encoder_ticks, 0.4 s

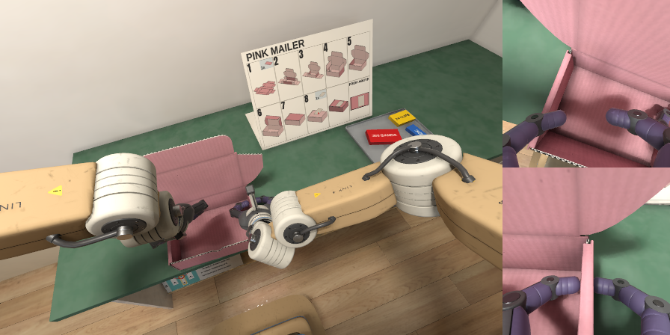R joints 61 12 -106 90 -33 -74 -131, 463 -94 27, 74 -2 -67, -3 -100 0, 10, tips 0 -14 130, 0 12 131. L joints 93 -1 -114 91 -70 -18 -65, 424 81 97, 34 4 -94, 36 -93 9, 41, tips 0 29 130, 0 -29 131. Torso joints 553. Base. Camera 179 -48 610, 55 -12 -83, -31 -95 -7
2744,2185,841,3074,1668,1207,563,10,0,-14,130,0,12,131,3110,2036,754,3087,1256,1847,1303,41,0,29,130,0,-29,131,553,0,0,2048

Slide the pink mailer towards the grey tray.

2744,2183,838,3071,1670,1210,563,0,0,-6,124,0,-3,122,3090,2087,599,3245,1371,1478,1152,30,0,26,130,0,-26,130,554,0,0,2048
